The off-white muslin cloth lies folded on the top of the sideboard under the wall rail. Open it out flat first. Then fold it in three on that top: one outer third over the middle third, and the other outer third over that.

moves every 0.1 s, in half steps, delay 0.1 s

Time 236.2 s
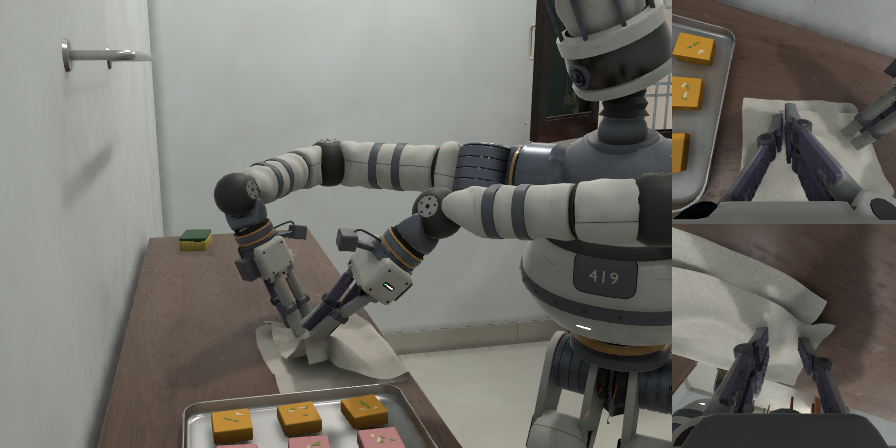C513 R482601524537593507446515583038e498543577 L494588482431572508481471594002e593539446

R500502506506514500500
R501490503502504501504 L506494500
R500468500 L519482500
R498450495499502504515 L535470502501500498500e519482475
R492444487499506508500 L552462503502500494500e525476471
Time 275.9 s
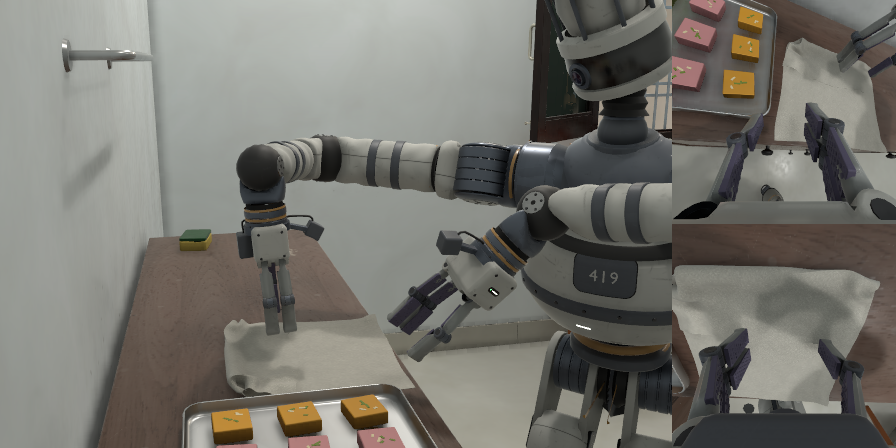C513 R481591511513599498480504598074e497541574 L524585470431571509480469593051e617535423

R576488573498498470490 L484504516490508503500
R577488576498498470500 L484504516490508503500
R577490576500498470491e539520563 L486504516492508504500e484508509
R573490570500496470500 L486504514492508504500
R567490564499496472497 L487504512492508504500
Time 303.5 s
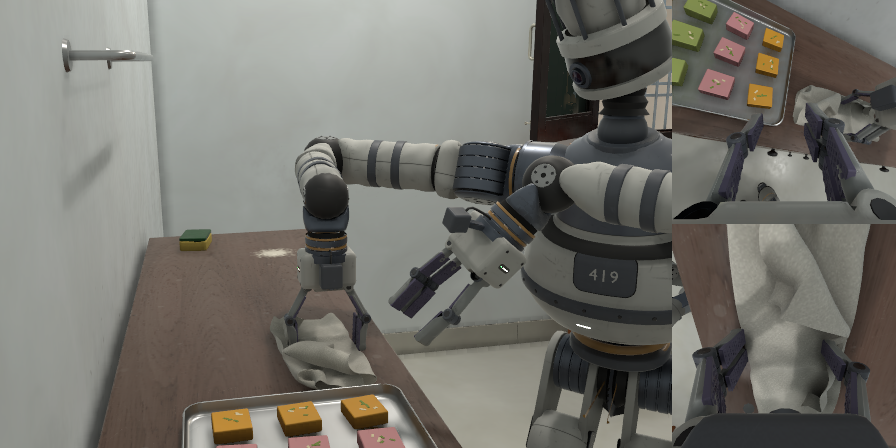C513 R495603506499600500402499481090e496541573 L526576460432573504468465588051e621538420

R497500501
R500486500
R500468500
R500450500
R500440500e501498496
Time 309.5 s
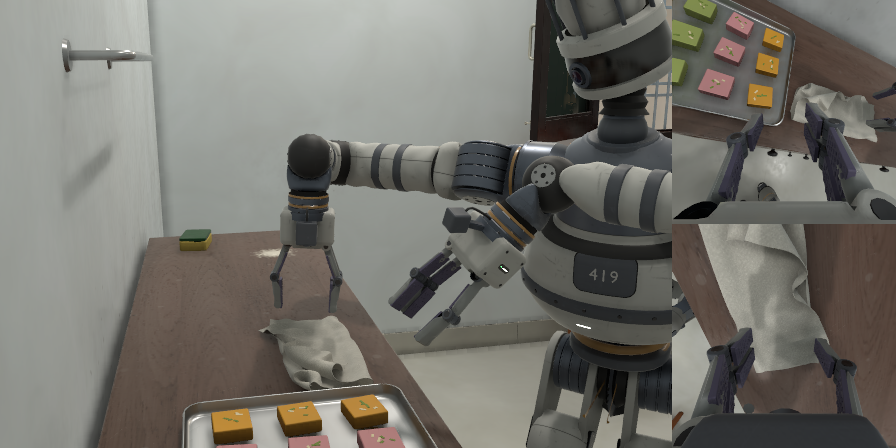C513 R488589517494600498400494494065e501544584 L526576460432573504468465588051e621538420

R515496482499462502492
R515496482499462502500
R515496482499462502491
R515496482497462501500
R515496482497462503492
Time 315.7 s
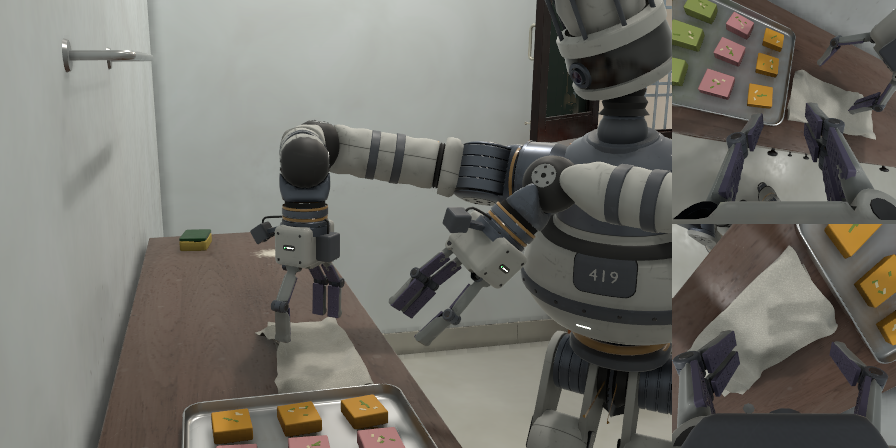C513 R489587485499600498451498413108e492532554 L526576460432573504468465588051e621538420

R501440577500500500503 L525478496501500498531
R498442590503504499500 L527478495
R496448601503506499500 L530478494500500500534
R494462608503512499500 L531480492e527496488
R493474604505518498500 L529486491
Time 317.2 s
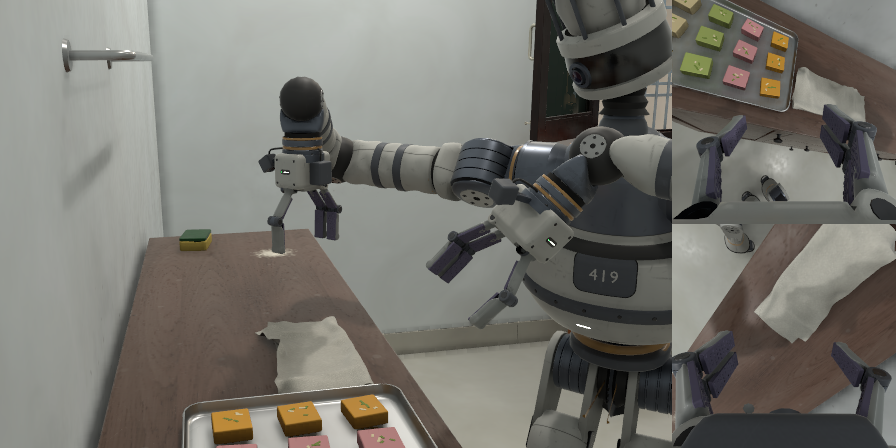C513 R487570528500600498439499421111e504543588 L540567456432573504468465588092e634534415

R484470641503526503500e584464593 L529484491
R487476627503522503500e578470574 L527488495498500499503
R491490586503516499500e556482545 L522494491
R494494559503512499500e541480529 L515494493
R496498535e524484515 L510496497
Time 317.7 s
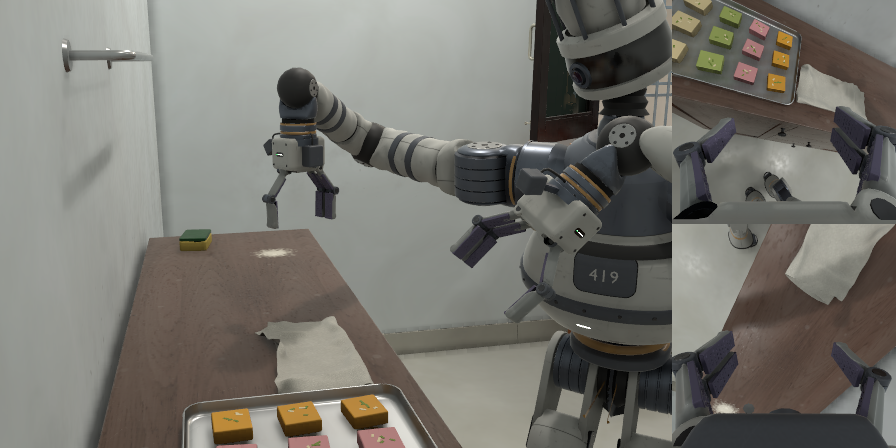C513 R484565555500600499426499432111e520538604 L546564454432573504468466589110e640532414

R499498515502502501500
R499502502
hold
hold
hold
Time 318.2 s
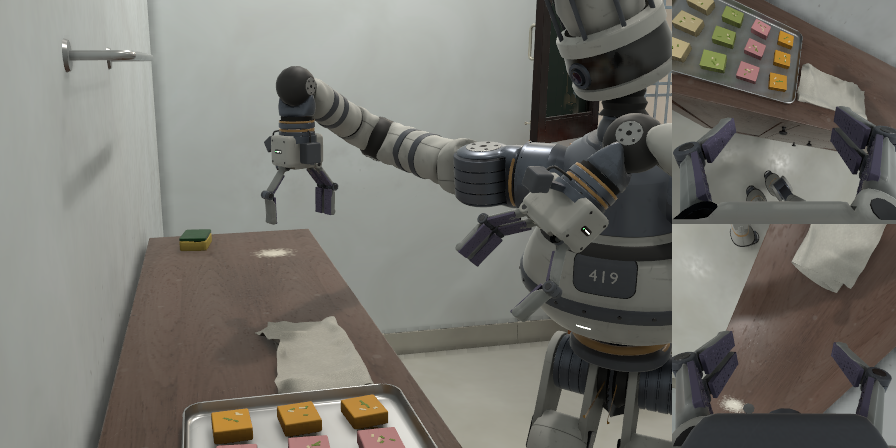C513 R484565559500600500424500435111e523536606 L547563454432574504468466588110e641532414

hold
hold
hold
hold
hold
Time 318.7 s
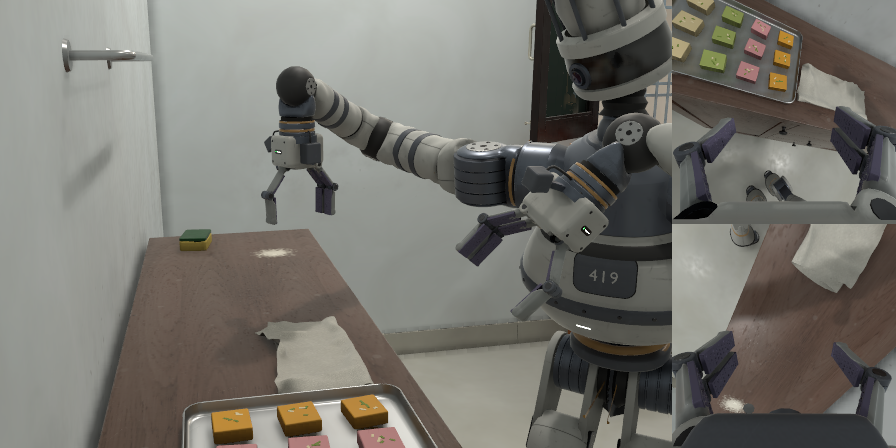C513 R484565559500600500424500435111e523536606 L547563454432574504468466588110e641532414

hold
hold
hold
hold
hold
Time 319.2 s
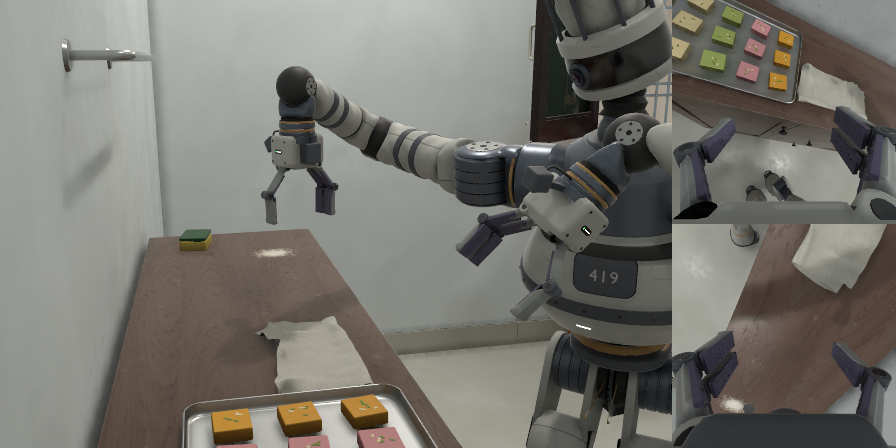C513 R484565559500600500424500435111e523536606 L547563454432574504468466588110e641532414

done
